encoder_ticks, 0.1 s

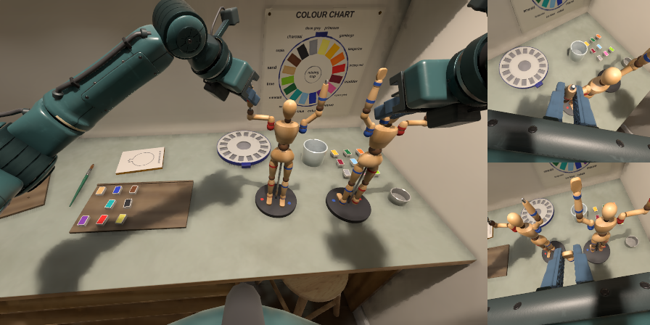R joints 86 65 -52 134 73 -94 58, 433 -238 376, 71 7 -70, 9 -100 0, 16. L joints 81 21 -59 93 66 -76 20, 569 -15 338, 50 -50 -71, -71 -70 0, 14. Torso joints 411. Base. Head 0 41. Camera 113 0 547, 75 0 -66, 0 -100 0
3026,2791,1457,3576,2878,982,2707,16,2970,2292,1374,3103,2802,1188,2273,14,411,0,0,2048,2047,2517

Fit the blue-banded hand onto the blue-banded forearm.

3026,2791,1457,3576,2878,982,2707,0,2966,2295,1373,3106,2800,1191,2273,0,411,0,0,2048,2047,2517
